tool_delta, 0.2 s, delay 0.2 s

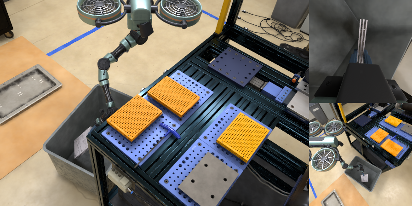R -300 1681 1080, -60 76 -25, -75 -64 -14, 18. Camera 1966, 6 77 63, 100 -7 0

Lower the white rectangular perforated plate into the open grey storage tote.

R496475530499500500482
